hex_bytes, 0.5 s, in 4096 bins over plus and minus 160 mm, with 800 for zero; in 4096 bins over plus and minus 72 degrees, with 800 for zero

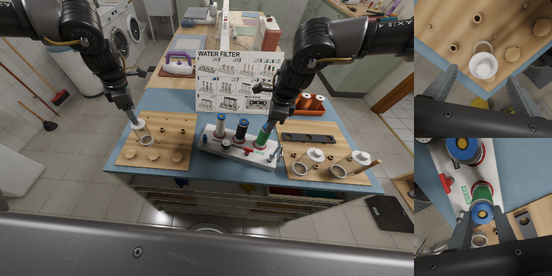R 234 423 370, 1 100 0, 34 0 94, 32. L -279 396 409, 0 100 0, 42 0 -91, 77. Camera 1467, 0 80 60, 100 0 0

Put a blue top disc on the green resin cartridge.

7FA7F8835800800800FFF8008008008008008004D8
